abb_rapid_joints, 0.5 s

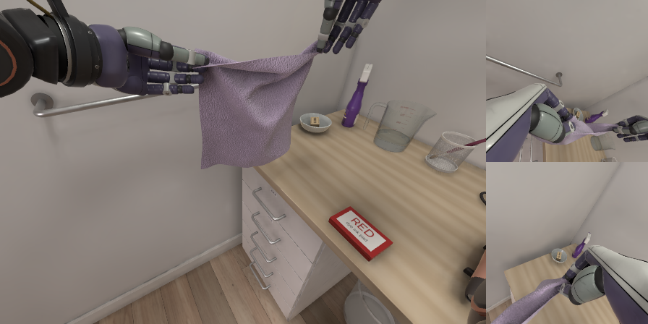R joints 14 128 15 115 98 -81 97, 449 -389 1134, 16 15 -98, 47 -88 -6, 0, tips 15 42 123, 19 53 120, 5 49 123, -12 48 120, -28 50 106. L joints 75 19 -45 120 60 -65 118, 469 -152 1129, -20 -96 -19, -95 14 29, 0, tips 14 -42 123, 19 -53 120, 4 -50 124, -12 -48 120, -28 -50 106. Torso joints 288. Camera 149 -43 1204, 67 -39 -63, -50 -86 0
T_ROB_R: MoveAbsJ [13.9,127.8,14.6,115.4,98.3,-81.3,97.5], vmax, fine, tool0;
T_ROB_R: g_MoveTo 0.0;
T_ROB_R: Set_thumb [15.1,41.8,123.1];
T_ROB_R: Set_index [19.2,53.0,120.4];
T_ROB_R: Set_middle [5.1,48.9,123.5];
T_ROB_R: Set_ring [-12.3,47.5,119.6];
T_ROB_R: Set_little [-28.2,50.1,106.2];
T_ROB_L: MoveAbsJ [74.8,19.5,-45.4,119.6,59.7,-65.0,118.0], vmax, fine, tool0;
T_ROB_L: g_MoveTo 0.0;
T_ROB_L: Set_thumb [14.1,-41.6,123.1];
T_ROB_L: Set_index [19.2,-53.1,120.5];
T_ROB_L: Set_middle [4.2,-49.7,123.7];
T_ROB_L: Set_ring [-12.2,-48.0,119.8];
T_ROB_L: Set_little [-28.0,-49.9,106.1];
Set_torso [287.7];

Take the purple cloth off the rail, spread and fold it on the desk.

T_ROB_R: MoveAbsJ [22.4,126.5,-1.0,113.3,93.2,-92.4,99.2], vmax, fine, tool0;
T_ROB_R: Set_thumb [18.4,67.3,110.3];
T_ROB_R: Set_index [19.7,40.8,115.8];
T_ROB_R: Set_middle [4.9,40.7,119.6];
T_ROB_R: Set_little [-28.1,49.9,106.5];
T_ROB_L: MoveAbsJ [76.1,4.9,-54.5,116.2,47.9,-68.0,127.0], vmax, fine, tool0;
T_ROB_L: Set_thumb [18.2,-67.5,109.8];
T_ROB_L: Set_index [19.6,-40.7,115.7];
T_ROB_L: Set_middle [4.6,-41.1,118.9];
T_ROB_L: Set_ring [-12.1,-48.2,119.7];
T_ROB_L: Set_little [-27.9,-49.8,106.5];
